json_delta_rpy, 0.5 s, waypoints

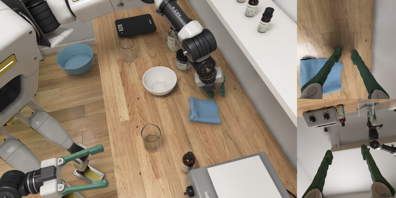R 513 6 191, 70 72 -2, -72 70 0, 90. L 673 545 29, 25 34 -91, 83 41 38, 30. Camera 792 -105 828, -36 48 -80, 85 53 -6

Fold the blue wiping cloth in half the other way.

{"right": {"position": {"x": 0.0, "y": -0.1, "z": 0.1}}, "left": {"position": {"x": 5.0, "y": -4.1, "z": -2.3}, "rotation": {"roll": -0.1, "pitch": 0.1, "yaw": 0.1}}}
